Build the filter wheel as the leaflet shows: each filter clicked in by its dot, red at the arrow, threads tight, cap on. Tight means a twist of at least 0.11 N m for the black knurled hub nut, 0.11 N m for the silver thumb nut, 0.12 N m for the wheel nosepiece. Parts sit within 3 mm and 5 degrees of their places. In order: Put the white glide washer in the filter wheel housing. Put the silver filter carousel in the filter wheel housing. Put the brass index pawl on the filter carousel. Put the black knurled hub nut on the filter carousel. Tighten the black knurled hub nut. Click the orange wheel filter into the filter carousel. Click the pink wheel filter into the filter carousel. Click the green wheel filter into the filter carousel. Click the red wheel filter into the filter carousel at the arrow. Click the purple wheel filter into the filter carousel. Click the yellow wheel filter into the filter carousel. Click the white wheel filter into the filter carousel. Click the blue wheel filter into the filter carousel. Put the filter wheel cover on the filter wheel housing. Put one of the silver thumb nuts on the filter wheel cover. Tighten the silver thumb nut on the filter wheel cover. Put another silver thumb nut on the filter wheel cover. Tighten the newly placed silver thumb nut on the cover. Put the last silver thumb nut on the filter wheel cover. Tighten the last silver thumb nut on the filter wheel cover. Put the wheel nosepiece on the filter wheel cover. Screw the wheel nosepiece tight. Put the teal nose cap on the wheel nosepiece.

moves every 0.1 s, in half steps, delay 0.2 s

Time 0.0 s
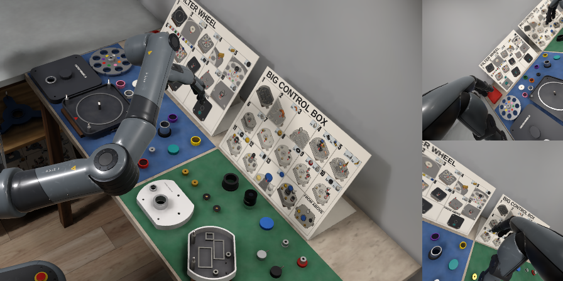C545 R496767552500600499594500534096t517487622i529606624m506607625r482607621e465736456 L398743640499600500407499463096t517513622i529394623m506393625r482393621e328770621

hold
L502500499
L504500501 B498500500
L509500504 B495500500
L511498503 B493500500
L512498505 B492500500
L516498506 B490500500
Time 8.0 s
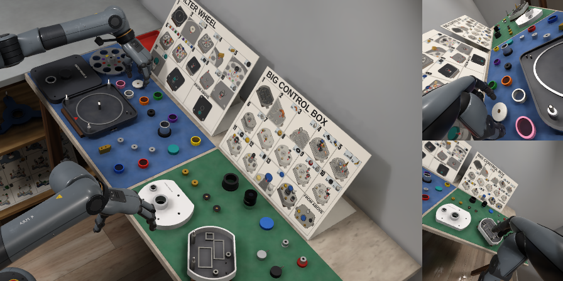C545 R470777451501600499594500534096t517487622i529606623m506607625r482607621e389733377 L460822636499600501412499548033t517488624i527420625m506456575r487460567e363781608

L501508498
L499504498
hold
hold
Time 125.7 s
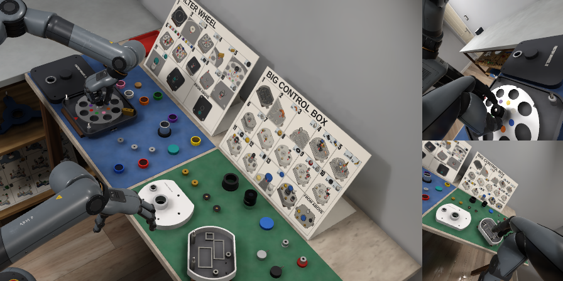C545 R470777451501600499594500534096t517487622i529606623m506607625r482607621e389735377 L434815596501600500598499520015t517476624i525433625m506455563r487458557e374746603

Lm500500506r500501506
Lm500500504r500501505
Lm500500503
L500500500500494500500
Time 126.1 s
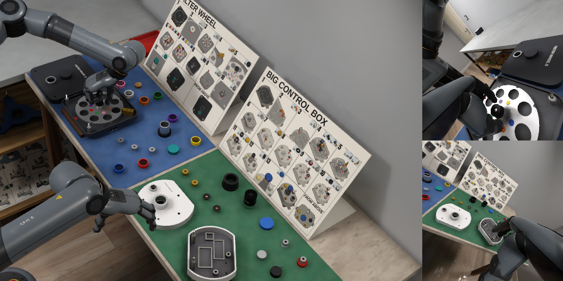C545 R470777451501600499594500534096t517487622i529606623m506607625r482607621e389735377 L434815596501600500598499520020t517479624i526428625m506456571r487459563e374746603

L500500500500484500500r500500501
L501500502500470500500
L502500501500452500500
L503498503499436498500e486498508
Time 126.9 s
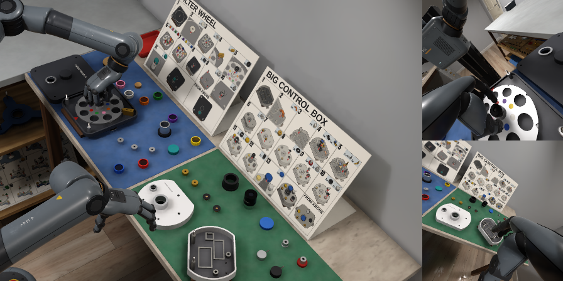C545 R470777452500600499594500534096t517487622i529606623m506607625r482607621e389736377 L434815597501600501576498565021t517480624i526428625m506457575r487460567e371747605

L501500502499414498500e438488524
L502498501499414498500e431486521
L501498502499414498500e426484519
L499500504499414498500e423482515
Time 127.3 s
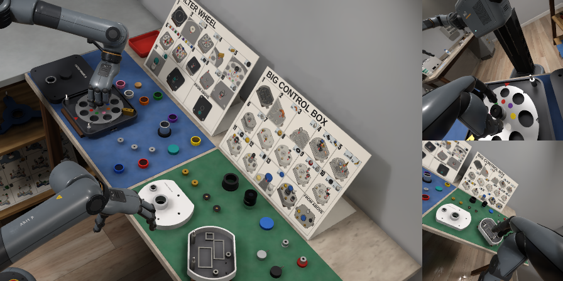C545 R470777452500600499594500534096t517487622i529606623m506607625r482607621e389735377 L434815597500600502520498598021t517480624i526428625m506457575r487460567e360744610

L497500505499412498500e422482509
L497500503499412498500e423482505
L498500501500414500500
L498498501502418499500
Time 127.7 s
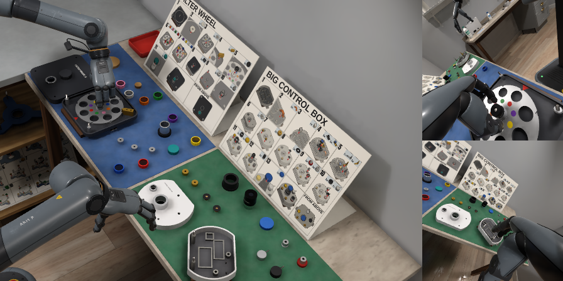C545 R470777452500600499594500534096t517487622i529606623m506607625r482607621e389735377 L434815598499600502455498589021t517480624i526428625m506457575r487460567e344740613

L496500501501424498500
L496500501501430498500
L498500499499432498500
L499500498501432498500
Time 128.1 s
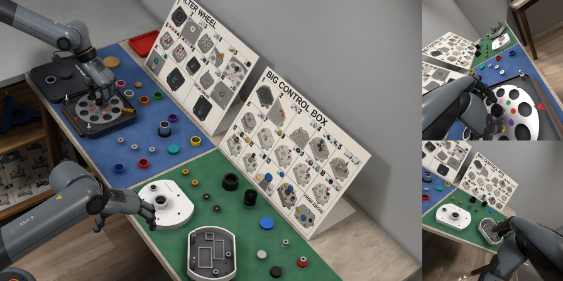C545 R470777451500600499594500534096t517487622i529606623m506607625r482607621e389735377 L433815599498600501412498547021t517480624i526428625m506457575r487460567e330738613

L498500499501430498500
L498500499501426498500
L498500499499422498500
L499502498500418500500e532496502
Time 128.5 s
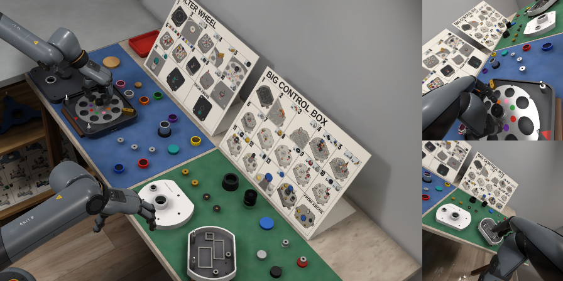C545 R470777452500600499594500534096t517487622i529606623m506607625r482607621e389735377 L433815599498600500400498497021t517480624i526428625m506457575r487460567e324740613

L499502498500414500500e550490501
L499500496502412499500
L497500497502414499500
L497502497500426500500
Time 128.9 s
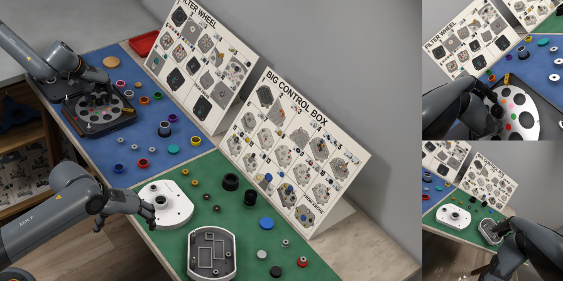C545 R470777452501600499594500534096t517487622i529606623m506607625r482607621e389735377 L432815598499600499420498440021t517480624i526428625m506457575r487460567e330739613

L497502497501438502500
L498500499501456502500
L499500498501470502500
L499500498
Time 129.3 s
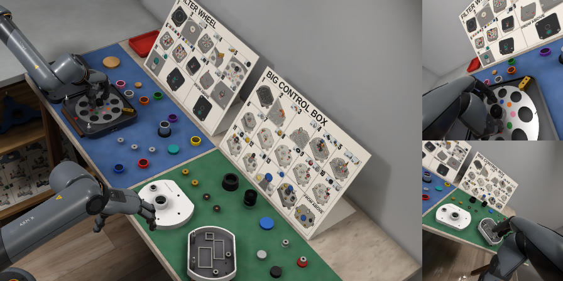C545 R470777452501600499594500534096t517487622i529606623m506607625r482607621e389735377 L432815598500600499464499407021t517480624i526428625m506457575r487460567e343738612

hold
hold
L500500500500500500500t500499500i500503500
Lt500494500i499507500
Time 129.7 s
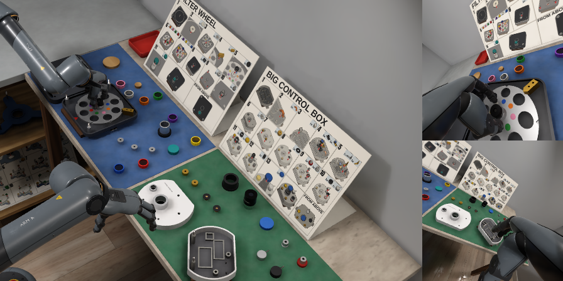C545 R470777452501600499594500534096t517487622i529606623m506607625r482607621e389735377 L432815598500600499477499403021t517480624i526428625m506457575r487460567e347738612

Lt500490500i499507499
Lt500495500i499507499
Lt500501500i500502500
Lt501497499i500505499m500500499r500500499
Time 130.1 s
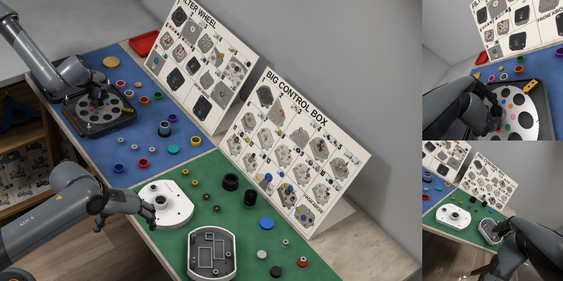C545 R470777452500600499594500534096t517487622i529606623m506607625r482607621e389735377 L432815598500600499477499403012t517474624i525435625m506457575r487460567e348738612

Lt501494498i500507498m500500497r500500497
L500500500500506500500t501496499i500504499
L500500500500514500500t500496499i499504499m500500497r500500497
L500498500500528500500m500500497e474496503
L501500502500542500500m500500497r500499498e460498505
L501500502500554500500e448504508
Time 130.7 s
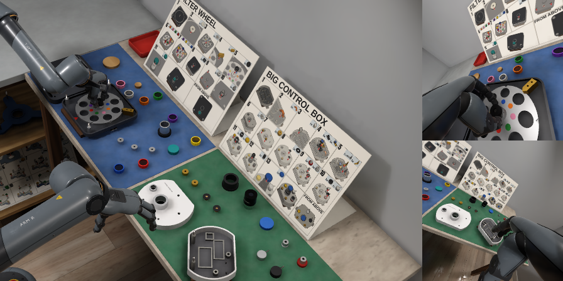C545 R470777452500600499594500534096t517487622i529606623m506607625r482607621e389735377 L432815598500600499472499404011t517474623i525436625m506456572r487460564e346738612

L501500502498564501500
L501500502498570501500
L502500501499572498500t501495499i500506498m500500499r500500499
L502500501499572498500t501494499m500499498r500499498
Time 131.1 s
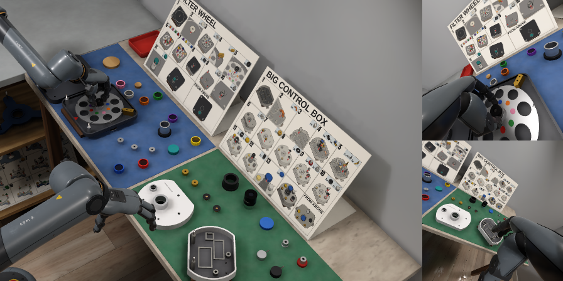C545 R470777451501600499594500534096t517487622i529606623m506607625r482607621e389735377 L432815598499600499438499422011t517474623i525436625m506456569r487459562e336739613

L502500501500570500500t501493499i500507498r500499498
L502500501498570501500i499508498m500500497r500499498
L502500499498572501500t500492498m500500497r500499498
L502500501498572499500r500499498
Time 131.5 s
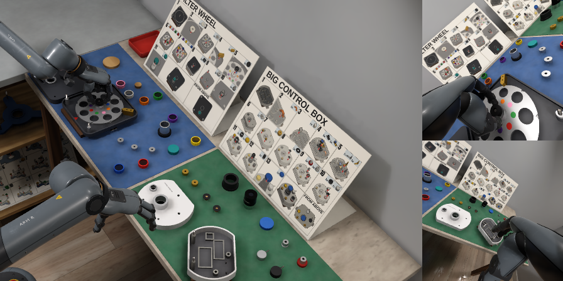C545 R470777452500600499594500534096t517487622i529606623m506607625r482607621e389735377 L433815598498600500407499464011t517473623i525436625m506456567r487458560e326740613

L502500501500568500500m500499498r500500498
L502500501500566500500e524486497
L502500499498566501500
L502500499498568501500
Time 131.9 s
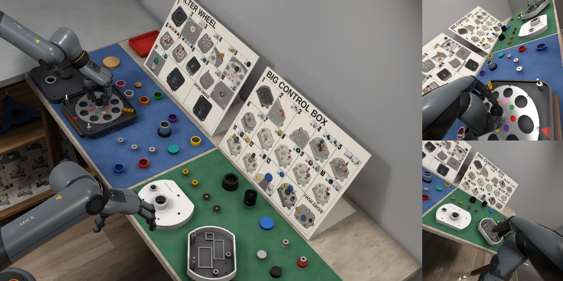C545 R470777451501600499594500534096t517487622i529606623m506607625r482607621e389735377 L433815599499600501401498517011t517473623i525436625m506455564r486457557e325739613

L502500499499572502500
L501498498501572502500
L501498498498572501500
L501498498498572501500
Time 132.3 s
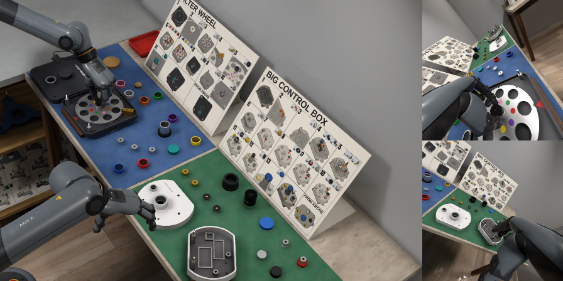C545 R470777451501600499594500534096t517487622i529606623m506607625r482607621e389735377 L434815598499600501422498562011t517472623i525436625m506455564r486458557e334738613

L501498496499572502500e567510496
L501498496501572502500e568508491
L499500496501572502500e565512488
L499498496501572502500e563514487
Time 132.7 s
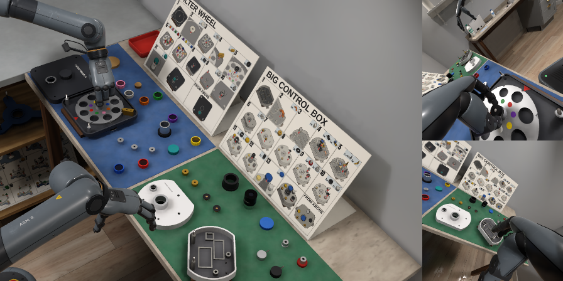C545 R470777452501600499594500534096t517487622i529606623m506607625r482607621e389735377 L434815598500600501465499594011t517472623i525436625m506455564r486458557e346741613

L499498498501572502500e560514483
L498500499501572502500e557512482
L497498497501572502500e553510481
L497500497501572502500e547508481
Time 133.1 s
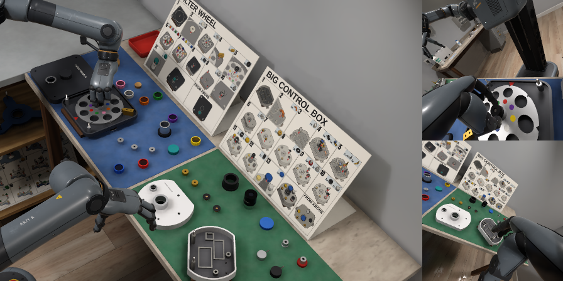C545 R470777452501600499594500534096t517487622i529606623m506607625r482607621e389735377 L434815597501600501518499598011t516472623i525436625m506455564r486458557e359744610

L497500497501570502500e540506480
L495498497502570501500e534504480
L497500497502572501500e528502482
L498500499501568502500e521502486
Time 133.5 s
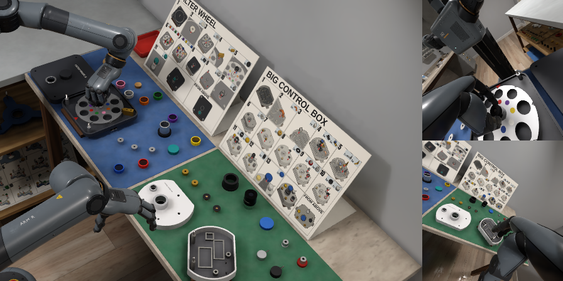C545 R470777452501600499594500534096t517487622i529606623m506607625r482607621e389734377 L434815597501600500565499576011t516473623i525436625m506455564r486458557e369745607

L498500499500556500500e514498492
L498500501500544500500
L498500501500532500500
L498500501502520499500
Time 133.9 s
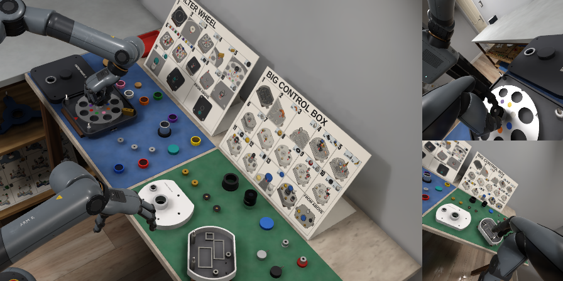C545 R470777452500600499594500534096t517487622i529606623m506607625r482607621e389735377 L433815597501600500593499536011t516473623i525437625m506455564r486458557e373746604

hold
hold
Lt500494499i499506498
Lt500498500i500502500
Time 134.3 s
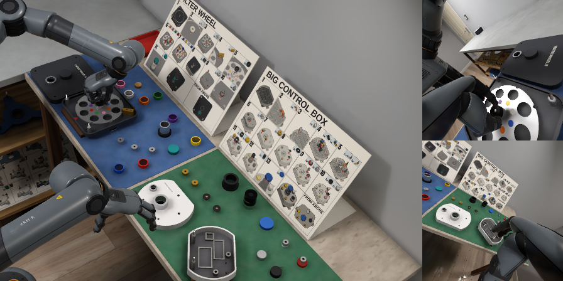C545 R470777452500600499594500534096t517487622i529606623m506607625r482607621e389735377 L433815597501600500598499520011t517473623i525437625m506455564r486458557e374746603

Lt500501500i500499500
Lt500501500i500499500
Lt500501500i500498500
Lt500502500i500498500
Lt500505500i501494500m500500501r500500501
Lt500505500i501494500m500501505r500501505
Lt500502500m500500506r500501505
Lm500500506r500501505
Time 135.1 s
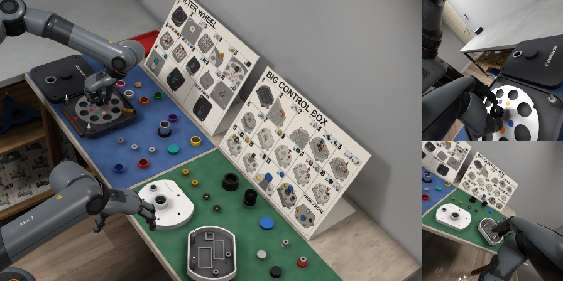C545 R470777452500600499594500534096t517487622i529606623m506607625r482607621e389735377 L433815597501600501598498520017t517477623i525433625m506455564r486458557e374746603

Lm500500505r500501505
L500500500500490500500m500501505r500501504
L502500501500476500500
L502500501500458500500r500500501
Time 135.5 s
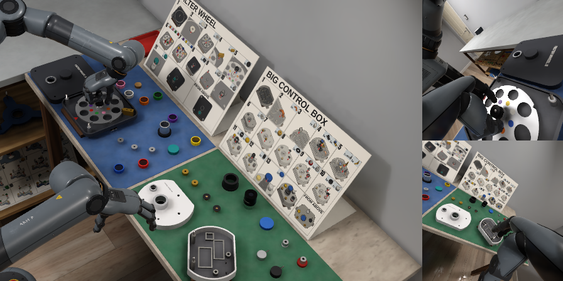C545 R470777452500600499594500534096t517487622i529606623m506607625r482607621e389735377 L433815597501600501598498520021t517480623i526428625m506455571r487459564e374746603

L502500499498444501500r500500501e491498505
L502500499498430501500e482496509
L502498501500418500500e469496517
L502500501500412500500e458494522
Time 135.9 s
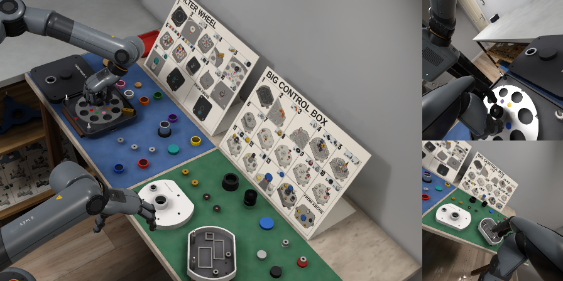C545 R470777452500600499594500534096t517487622i529606623m506607625r482607621e389735377 L434815597501600501588499548021t517480623i526428625m506456575r487460566e373746604

L502498501499410498500e449492525
L501498504499410498500e439488525
L499498504499412498500e432486523
L499498502498412499500e427484520
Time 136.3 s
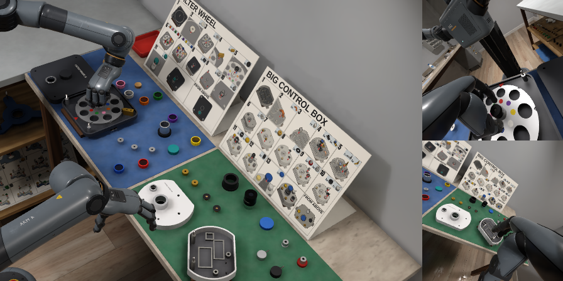C545 R470777452500600499594500534096t517487622i529606623m506607625r482607621e389735377 L434815597500600502542498591021t517480623i526428625m506456575r487460567e365745608

L499500502498412499500e423484515
L499500502500410500500e422482511
L499500502500410500500e421482508
L499500502501412498500e424482503
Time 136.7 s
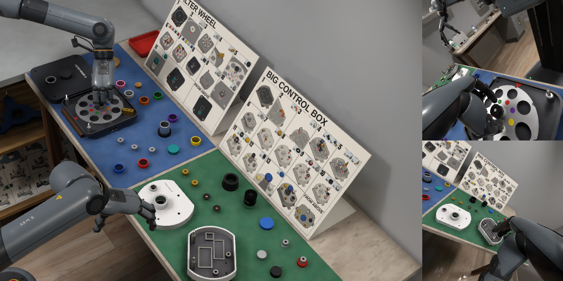C545 R470777452500600499594500534096t517487622i529606623m506607625r482607621e389735377 L434815598499600501477499597021t517480623i526428625m506456575r487460567e350741612

L497500503501414498500
L499498502501418498500
L498498501499426498500
L498500499499432498500
